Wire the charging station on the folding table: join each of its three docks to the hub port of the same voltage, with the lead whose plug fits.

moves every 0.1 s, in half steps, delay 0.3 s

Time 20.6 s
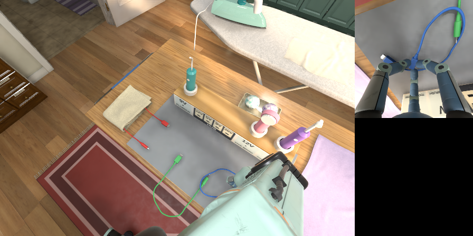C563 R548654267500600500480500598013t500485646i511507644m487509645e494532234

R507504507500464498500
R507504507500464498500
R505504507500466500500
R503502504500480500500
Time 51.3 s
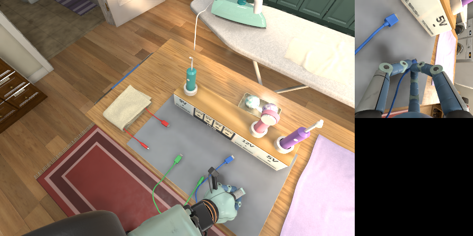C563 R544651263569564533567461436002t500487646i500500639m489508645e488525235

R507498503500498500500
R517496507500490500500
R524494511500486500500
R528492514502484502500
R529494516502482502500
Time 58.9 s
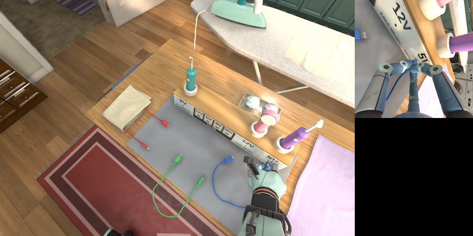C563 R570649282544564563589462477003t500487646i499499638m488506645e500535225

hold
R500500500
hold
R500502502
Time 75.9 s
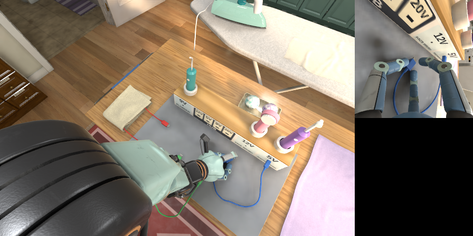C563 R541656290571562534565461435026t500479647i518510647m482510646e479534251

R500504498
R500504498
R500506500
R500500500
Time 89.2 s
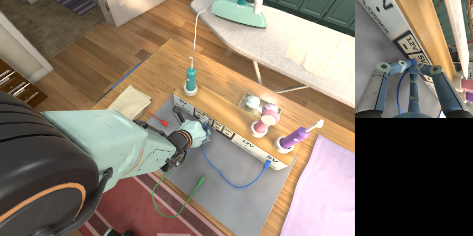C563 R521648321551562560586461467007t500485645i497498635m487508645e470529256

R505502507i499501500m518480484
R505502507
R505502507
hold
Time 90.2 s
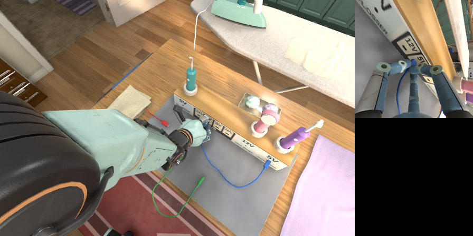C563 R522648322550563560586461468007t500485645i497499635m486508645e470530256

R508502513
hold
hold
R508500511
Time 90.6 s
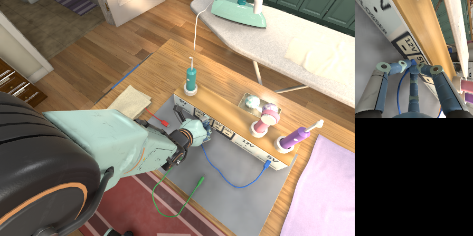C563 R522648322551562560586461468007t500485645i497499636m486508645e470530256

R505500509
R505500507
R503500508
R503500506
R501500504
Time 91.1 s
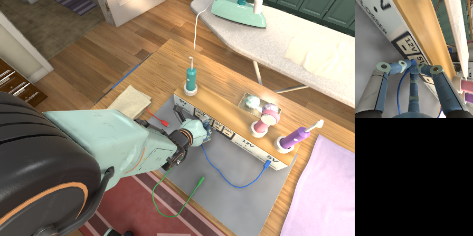C563 R522648322551562560586461468007t500485645i497499636m487508645e470530256

hold
hold
hold
R503500504
R500500502
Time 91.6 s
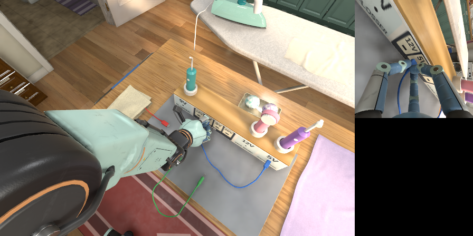C563 R522648321551562560586461467006t500485645i497500636m487508645e470530256

hold
R500500500
hold
R500500500i498499500
R498500498
hold
Rt499518490i498499499m520480483
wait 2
Rt500510495i499499499m511490493
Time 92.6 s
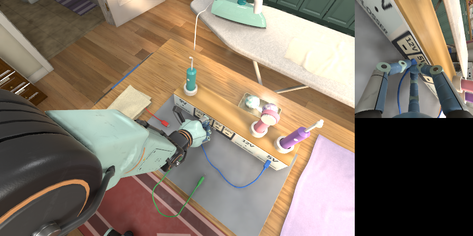C563 R522648321551561560586461467006t500485645i497500637m487508645e470530256

Rt500500499i499500500m500499500
R498500498t500498500i502501500m498501500
R497500496t500498500m498500500
R495498495
R493496491t500499500i502501501m499500500
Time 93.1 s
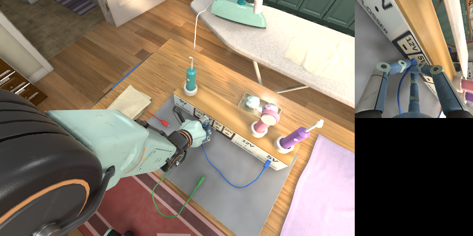C563 R521649321551562560586461467009t500483645i497500637m486510646e470530256

R487488484
R480474473i505503502m499500500
R480472475t500499501i512506506
R488486488t500498501i514507507m498500501
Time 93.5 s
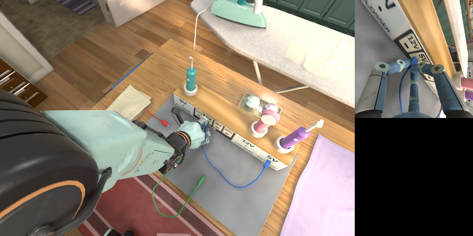C563 R520648319551562560586461467009t500482645i500501637m485510645e469528255

Rt500498501i513506506
Rt500498501i508504504m498501501
Ri505503502
R493500493
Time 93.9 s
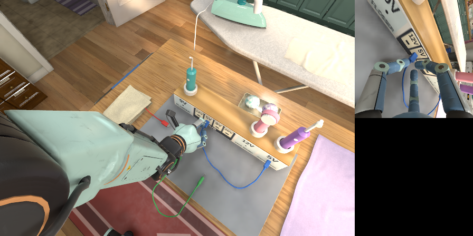C563 R517644315551562560586461467021t500480646i513508644m483510646e468524253

R481500479500498500500i502501501
R471500470
R471500468500496500500
R471500468
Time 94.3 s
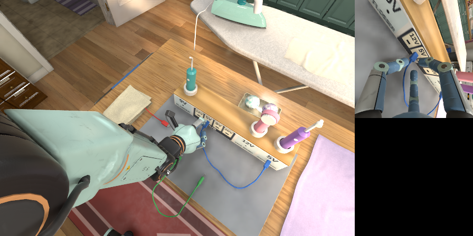C563 R515644314551562560586461468026t500479647i518510646m482511646e467523253

R471502466500496498500
R471504466
R473506466500498500500
R473508468
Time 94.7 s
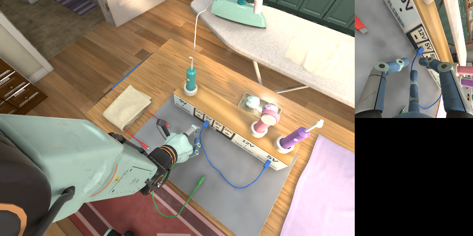C563 R508644306550561562587460470026t500479647i518511647m482511646e466521252

R473512468
R473512468
R473512466
R473512466
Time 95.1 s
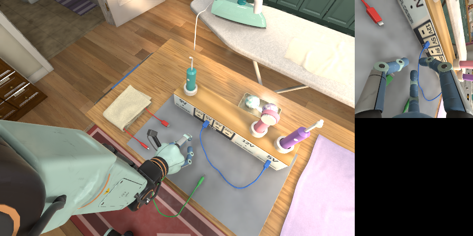C563 R502646299549561562587460471026t500479647i518511647m482511646e466521252

R475516467
R477522469
R480526473
R485524478
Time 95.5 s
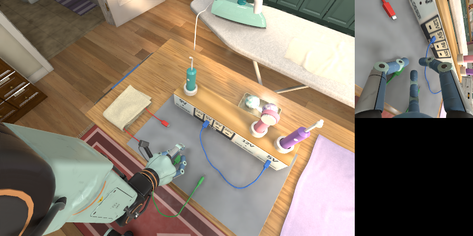C563 R496649292549561562587460471026t500479647i518511647m482511646e466523254

hold
hold
R500500500
hold
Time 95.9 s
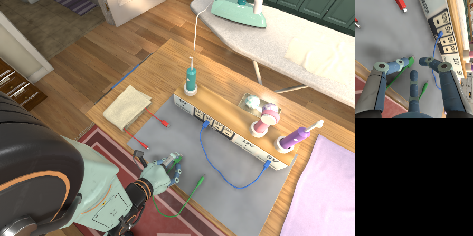C563 R493653287549561562587460471026t500479647i518511647m482511646e467528256

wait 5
R500502502
R505504505
R507504507
R507504507
R507506507
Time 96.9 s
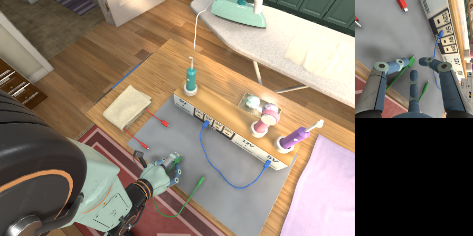C563 R494653288549561562587460471026t500479647i518511647m482511646e468528257

R507506507
R505506507
R505508503
R502508502
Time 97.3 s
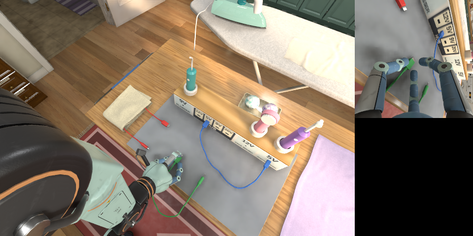C563 R495654289549561562587460471026t500479647i518511647m482511646e468529257

R500506500
R500504500
R500504500
R500504502
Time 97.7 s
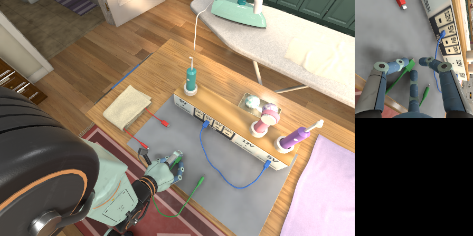C563 R496656290549561562587460471026t500479647i518511647m482511646e469531257

hold
R500504500
R500504500
R500500500
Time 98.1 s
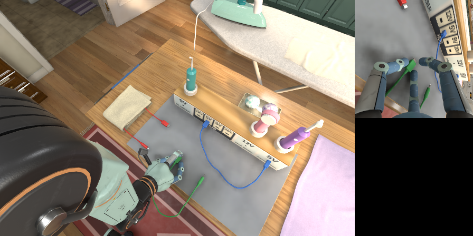C563 R496657290549561562587460471026t500479647i518511647m482511646e469532258

Rt500498500
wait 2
Rt500499501
hold
Rt500502501i498499500m502499500
Rt500503499i495497498m505497498
Rt500508496i488493494m512493494
Rt500501500i499500500m500500501
R500500498t500498501i501501502m497501502
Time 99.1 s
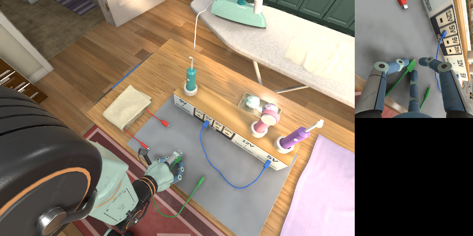C563 R496657290549561562587460471025t500480647i518510647m483510646e469532258

Rt500502499i500500501m502497499
Rt500511495i489493494m513492493
Rt500516492i482489488m520488488
Ri485491490m517489489
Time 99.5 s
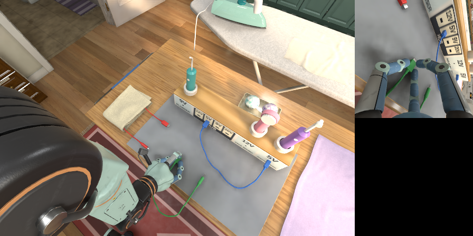C563 R496657290549561562587460471020t500481646i514508646m484510647e469532258

R500502500i492496495m513486491
Rt500512495i497499499m510486492
Rt500509497i501502502m506487495
hold
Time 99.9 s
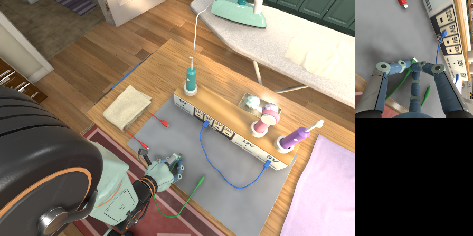C563 R496657290549561562587460471005t500484645i502500639m491510644e469532258

Rt500509496m506486494
Ri499499499
hold
Rt500511494i498498498m507486493
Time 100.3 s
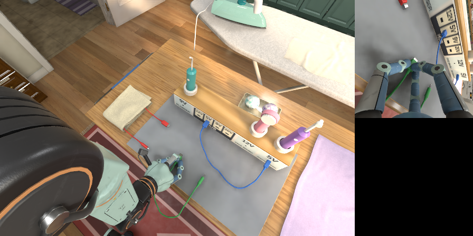C563 R496657290549561562587460471006t500484646i502502640m490510645e469532258

Rm507485493
hold
hold
Rt500512494i498500499m508484492
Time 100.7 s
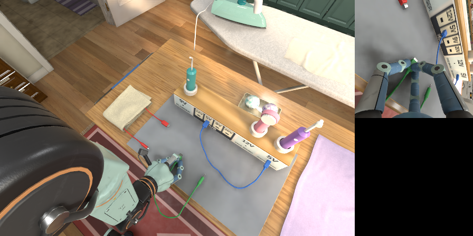C563 R496657290549561562587460471005t500484646i501501639m490509645e469532258

Ri498499499
Rt500513494
Rm509483491
Rt500514493i498499499
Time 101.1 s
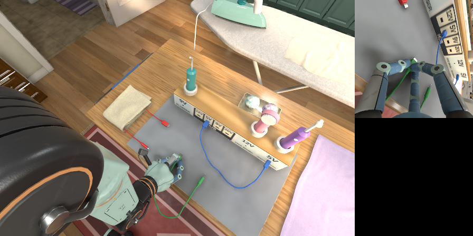C563 R496657290549561562587460471005t500484646i501500639m489509645e469532258

Rm510483491
R500496500
R500492500t500515492m511482490
R500488500i498499499
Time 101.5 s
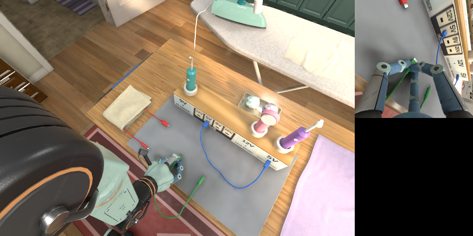C563 R496657290549561562587460471005t500484646i500500638m489508645e469532258

R500486500
R500484500
R500482502
R505482509
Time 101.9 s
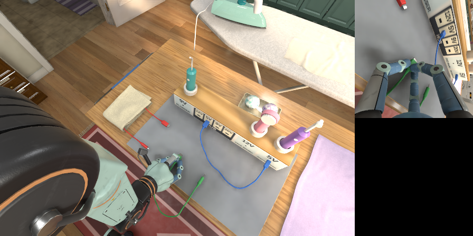C563 R496655290549561562587460471005t500484646i500500638m488508645e468530257

R510486511
R507492507
Ri499500499m510481489
hold
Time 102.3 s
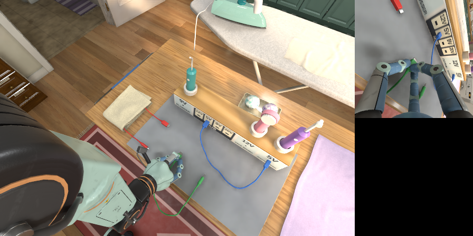C563 R496651291549561562587460471005t500484646i499499638m488508645e467526255

hold
R504498512i498499499m511482490
R508494525
R508492529500502500500
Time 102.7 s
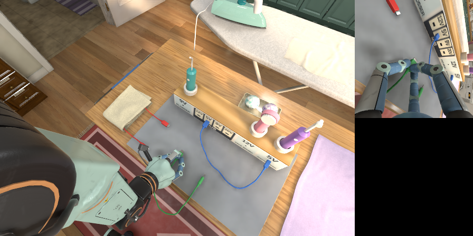C563 R497651292549561562587460471006t500484646i499499638m488508645e467525255

R510492529
R510494529
R511496531498502500500
R510498529
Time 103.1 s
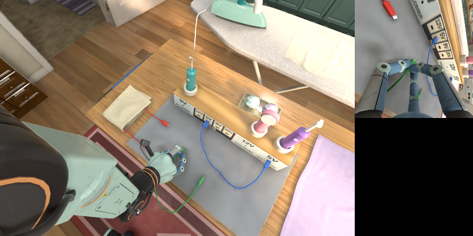C563 R499650296550561562587460470006t500484646i498499638m487508646e465524255

R510500529
R508500529
R508498529
R508498529
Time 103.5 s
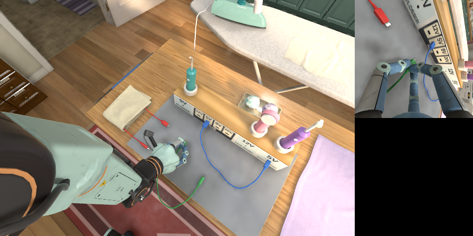C563 R501649303550562561586460469006t500484646i498499637m487508646e464524256

R509498531
R509498531
R510498529
R512500528
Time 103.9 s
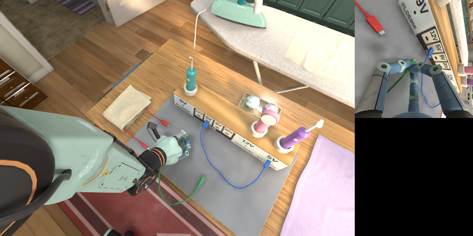C563 R503649309550562561586460469006t500484646i498499637m487507646e463525257

R512500528
R514498528
R518498526
R520500523
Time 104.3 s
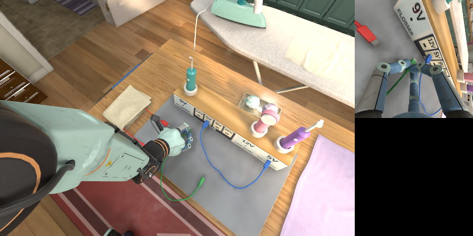C563 R505649316550562561586460469006t500484646i498499637m487507646e463526258

R518500524
R510500515
R505500505
hold
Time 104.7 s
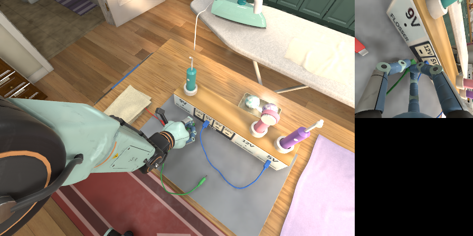C563 R509648321550562561586460469006t500484646i498499637m487507646e464528259

hold
hold
hold
hold
